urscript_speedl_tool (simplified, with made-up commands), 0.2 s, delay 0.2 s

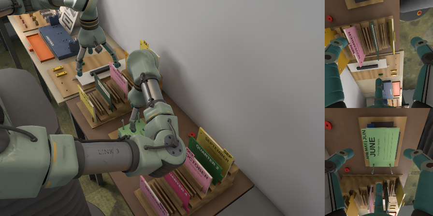R -30 710 622, 0 100 2, -100 0 -7, 112, tips 0 -64 147, 55 32 147, -56 32 147. L -212 615 795, 0 100 0, -58 0 -82, 138, tips 0 77 146, 67 -38 147, -66 -39 147. Base. Camera 870, 4 73 68, 100 -5 0

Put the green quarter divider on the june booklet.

right: speedl(in_tool([0.086, -0.142, -0.109, 0.05, -0.05, 0.39]), a=5)
right: rq_move(106)
right: set_thumb([0.000, 0.029, 0.000])
right: set_index([-0.031, -0.018, 0.000])
right: set_middle([0.031, -0.015, 0.000])
left: speedl(in_tool([0.000, 0.000, 0.000, 0.00, 0.00, 0.00]), a=5)
left: rq_move(8)
left: set_thumb([0.000, 0.000, 0.000])
left: set_index([0.000, 0.000, 0.000])
left: set_middle([0.000, 0.000, 0.000])
set_base([0.000, 0.000, 0.00])
